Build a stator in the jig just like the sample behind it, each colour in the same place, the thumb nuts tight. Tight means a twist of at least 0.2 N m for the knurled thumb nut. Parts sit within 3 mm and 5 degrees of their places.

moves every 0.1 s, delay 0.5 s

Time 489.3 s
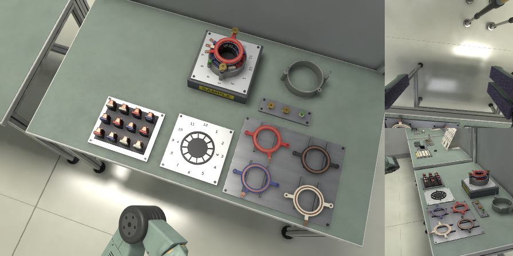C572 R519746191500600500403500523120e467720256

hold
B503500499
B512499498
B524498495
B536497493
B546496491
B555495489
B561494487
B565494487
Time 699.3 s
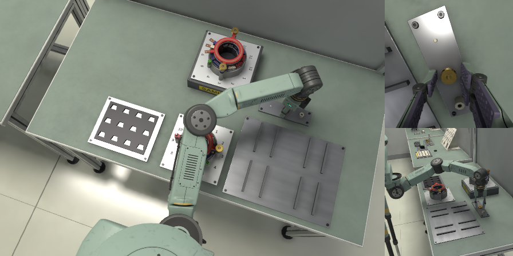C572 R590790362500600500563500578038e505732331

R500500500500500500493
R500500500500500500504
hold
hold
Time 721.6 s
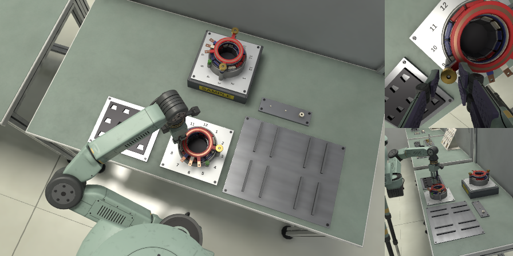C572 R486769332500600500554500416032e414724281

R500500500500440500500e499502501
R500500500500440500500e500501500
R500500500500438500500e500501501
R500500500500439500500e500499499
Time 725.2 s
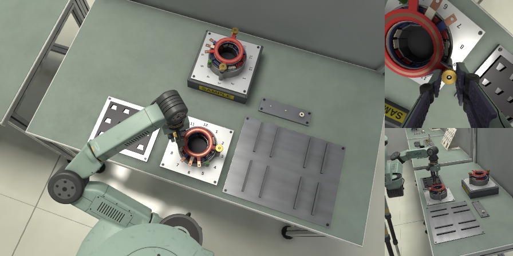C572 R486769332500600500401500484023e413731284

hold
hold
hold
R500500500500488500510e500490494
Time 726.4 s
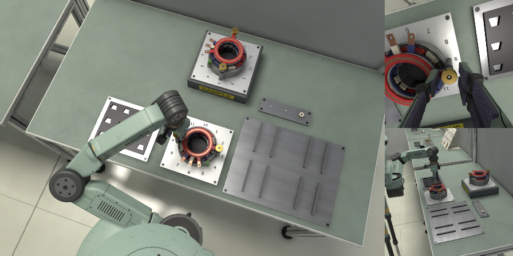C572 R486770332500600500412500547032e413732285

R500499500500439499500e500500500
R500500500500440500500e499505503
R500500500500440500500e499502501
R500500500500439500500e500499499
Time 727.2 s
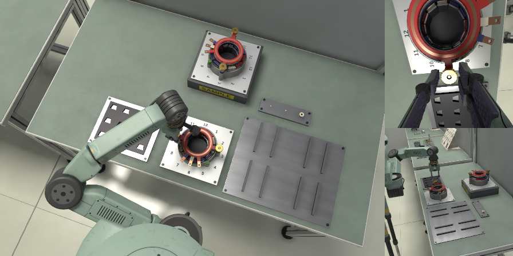C572 R486769333500600500467500406032e414724281

R500500500500440500500e499503501
R500500500500439500500e499501500
R500500499500439500500e500497498
R500500499500439500500e500499499
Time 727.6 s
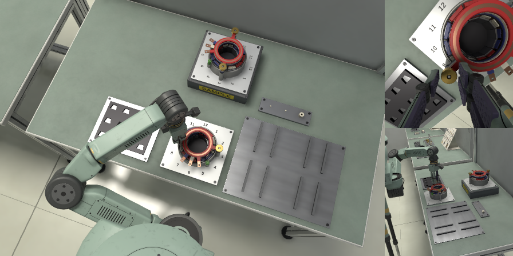C572 R486769333500600500551500414032e414724280

R500500500500439500500e499504502
R500500500500439500500e500503502
R500500500500440500500e501497499
R501500500500452500500e500500500
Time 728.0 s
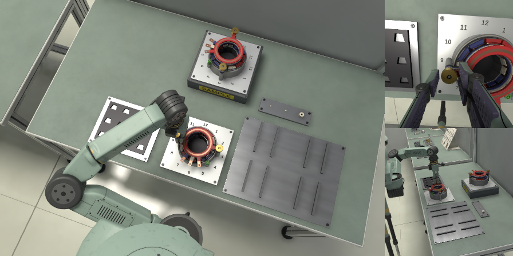C572 R486769333500600500599500483032e414724280

R500500500500466500482e499505503
R500500500500492500500
R500500500500518500500
R500500500500540500500
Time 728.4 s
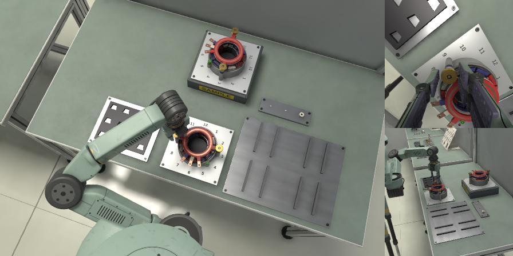C572 R486769332500600500576500565032e414725280

R500500501500553500500e499514509
R500500500500559500500e500504503
R500500500500560500500e500501501
R500500500500561500500e500501501
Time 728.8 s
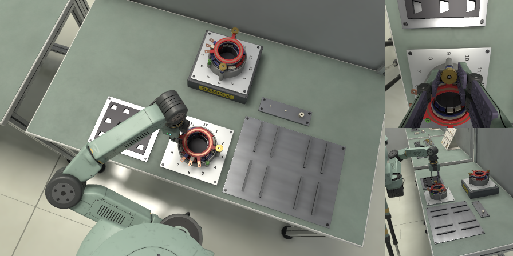C572 R486769332500600500538500592027e414726281

R501500500500561500500e501498500
R501500500500560500500e501498500
R501500500500561500500e500501501
R500500500500561500500e500500500
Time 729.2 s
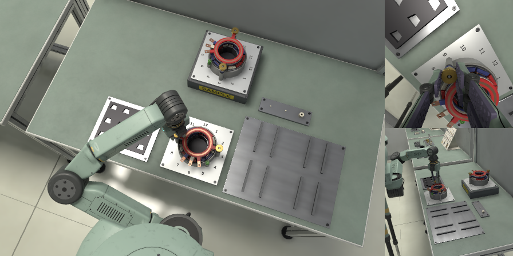C572 R486769332500600500588500548023e413731284

R500500500500560500500e500498499
R500500500500559500500e500500500
R500500500500560500500e500501500
R500500500500560500500e500499499
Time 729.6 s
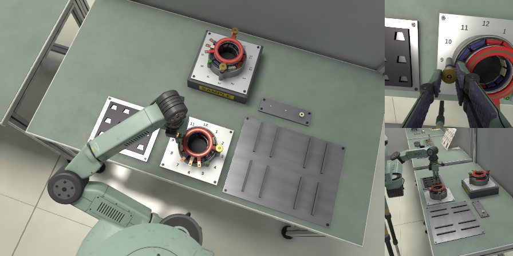C572 R486769332500600500594500465023e413731284

R500500500500560500500e500501501
R500500500500552500500e500498499
R500500499500541500500
R500500499500533500500e500502501
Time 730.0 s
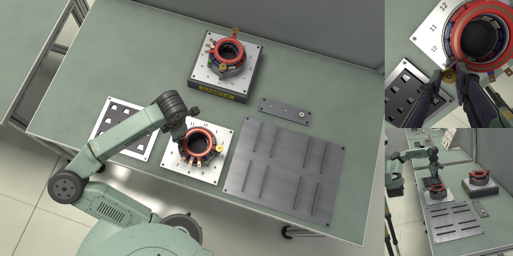C572 R486769333500600500534500406023e413731284

R500500500500525500500e501494497
R500500500500513500500
R500499501500505500500
hold
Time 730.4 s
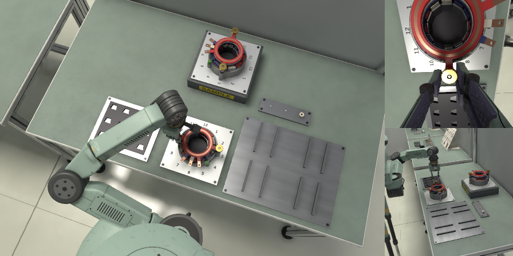C572 R486769333500600500455500410024e413731284

hold
R500499501501508500500e500500500
R500499501501516500500
R500499501501526500500e500503502
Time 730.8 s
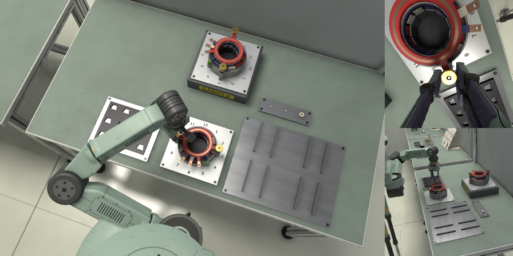C572 R486770332500600500427500431023e413730284

R500499501500534500500e500501501
R500499501500538500500e500504503
R500499501500539500500e500500500
R500499501501539500500e500500500
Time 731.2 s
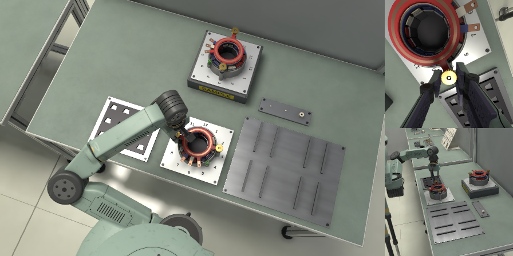C572 R486770332500600500424500435023e413730284

R500499501501538500500e500496497
R500499500500532500500e500498499
R500499500500523500500
R500499500500513500500
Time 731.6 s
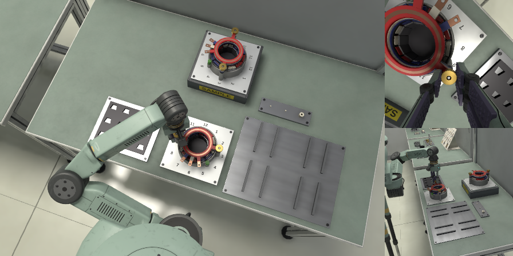C572 R486770332500600499404500472023e413731285

hold
hold
hold
hold
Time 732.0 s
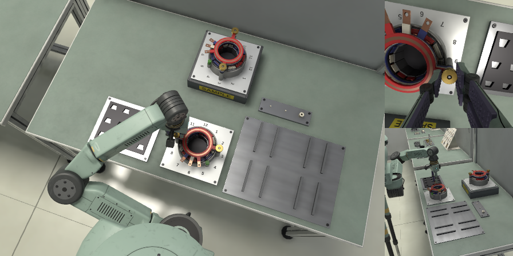C572 R486770332500600500403500522023e413730284

hold
R500498501
hold
hold
R500498500500500500513
hold
R500499500
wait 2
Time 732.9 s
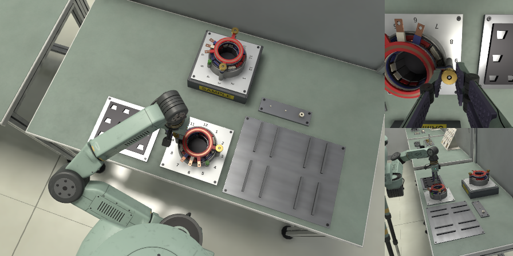C572 R486770332500600500406500533023e413732285

hold
R500495500
R500487500
R498474500
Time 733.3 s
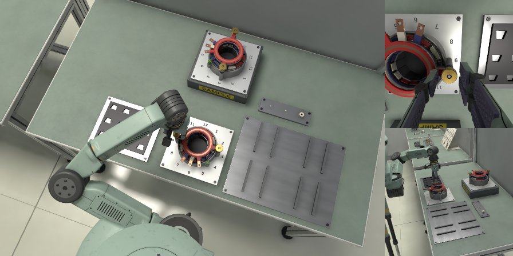C572 R486769332500600500406500533036e413731285

R493461501e505482495
R481457502500500500540
R465462504500500500540
R456473505500500500540e491501482
R457485506500500500539e492495476
